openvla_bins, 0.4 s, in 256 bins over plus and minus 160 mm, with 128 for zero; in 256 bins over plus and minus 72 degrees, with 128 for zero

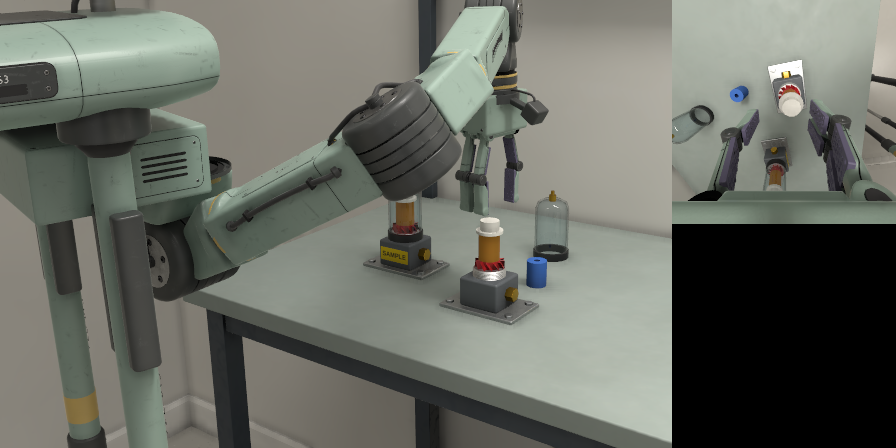R 221 -40 1247, 5 95 30, -78 22 -58, 64. Base. Camera 511, -4 -95 -30

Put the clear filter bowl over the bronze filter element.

158 105 168 125 64 109 165 128 128 128
